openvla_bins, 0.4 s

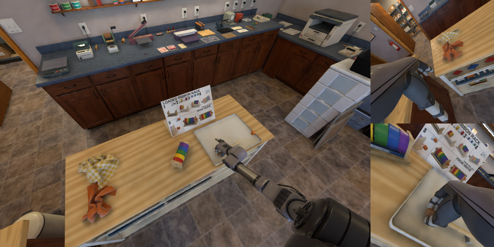R 241 215 999, -2 57 82, -45 -74 50, 19, tips 13 26 126, 21 59 125, 5 60 125, -20 145 97, -44 122 86. L -426 602 446, 0 61 79, 67 59 -46, 96, tips 15 12 123, 26 -105 124, 5 -106 125, -16 -106 122, -40 -102 103. Base. Head -42 52. Camera 946, 0 -61 -79

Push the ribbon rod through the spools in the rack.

127 123 122 132 126 129 10 128 128 128 128 128 128 128 128 128 128 128 128 128 128 128 128 128 128 128 128 128 255 128 128 128 128 128 128 128 128 128 128 128 128 128 128 128 128 128 128 128 128
